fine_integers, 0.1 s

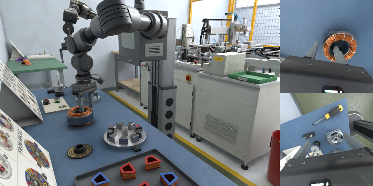R 440 -270 200, 0 0 -100, -100 0 0, 110. L 460 295 56, 0 0 -100, 82 58 0, 51. Base. Camera 596 1175 390, -40 -87 -30, -91 42 -1
43955,-27024,19971,22176,-22210,36,11000,45988,29467,5641,-14429,-27901,25,5050,0,0,0

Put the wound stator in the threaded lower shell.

43973,-27025,19963,22172,-22210,34,11000,45949,29402,3418,-14433,-27907,28,5050,6,0,3
